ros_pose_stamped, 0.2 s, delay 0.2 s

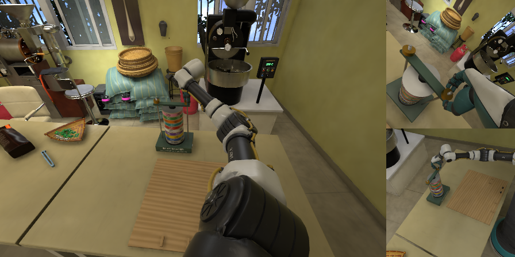R 418 -739 324, 0 -1 -100, 64 -77 0, 27, tips 15 23 124, 24 67 125, 6 64 125, -10 40 66, -21 39 60. Base. Head -62 38. Camera 31 -84 748, 37 -69 -63, -88 -47 0
pose: {position: {x: 0.4175, y: -0.7392, z: 0.3242}, orientation: {x: 0.941, y: 0.339, z: -0.001, w: 0.003}}
gripper: {position: 0.0274}
thumb: {thumb_x: 0.0148, thumb_y: 0.0235, thumb_z: 0.1244}
index: {index_x: 0.0239, index_y: 0.0674, index_z: 0.1254}
middle: {middle_x: 0.0060, middle_y: 0.0645, middle_z: 0.1254}
ring: {ring_x: -0.0103, ring_y: 0.0403, ring_z: 0.0659}
little: {little_x: -0.0210, little_y: 0.0394, little_z: 0.0595}
base: {forward: 0.0000, left: 0.0000, turn_left: 0.000}
head: {pan: -1.078, tilt: 0.671}

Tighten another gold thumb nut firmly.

pose: {position: {x: 0.4171, y: -0.7381, z: 0.3242}, orientation: {x: 0.998, y: 0.068, z: 0.001, w: 0.000}}
gripper: {position: 0.0062}
thumb: {thumb_x: 0.0177, thumb_y: 0.0537, thumb_z: 0.1142}
index: {index_x: 0.0218, index_y: 0.0523, index_z: 0.1212}
middle: {middle_x: 0.0060, middle_y: 0.0529, middle_z: 0.1200}
ring: {ring_x: -0.0103, ring_y: 0.0403, ring_z: 0.0621}
little: {little_x: -0.0210, little_y: 0.0394, little_z: 0.0565}
base: {forward: -0.0001, left: -0.0001, turn_left: 0.000}
head: {pan: -1.076, tilt: 0.670}
